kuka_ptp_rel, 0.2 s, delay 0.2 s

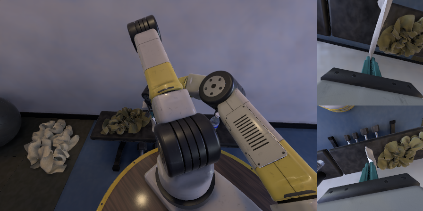R joints -56 90 38 59 108 -48 -113, 305 541 689, 20 19 -96, -71 71 0, 3. L joints 64 60 12 79 -29 24 9, 457 694 688, 15 14 -98, -71 71 -1, 5. Camera -82 65 1404, 47 52 -71, 74 -67 0

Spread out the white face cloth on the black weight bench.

R: PTP_REL {A1 3.16, A2 0.18, A3 -1.83, A4 2.94, A5 -2.15, A6 3.01, A7 0.78}
R: GRIP(0.0)
L: PTP_REL {A1 -4.32, A2 2.07, A3 -2.53, A4 -0.25, A5 0.27, A6 -2.20, A7 3.62}
L: GRIP(0.0)
